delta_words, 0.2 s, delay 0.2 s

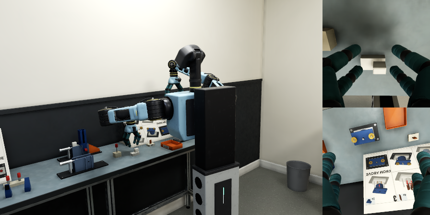R 88 219 1809, 0 100 0, -89 0 -46, 112, tips 19 -66 131, 19 66 131, -19 66 131, -19 -66 131. L -215 510 1594, 0 100 1, 77 -1 64, 43, tips 19 29 131, 19 -29 131, -19 -29 131, -19 30 131. Base. Camera 579, -1 17 99, 100 4 0

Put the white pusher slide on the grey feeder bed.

R right 0 tipaway 0 L right 28 down 3 near 25 tipnear 1 close 3t500500500i500503500m500503500r500497500
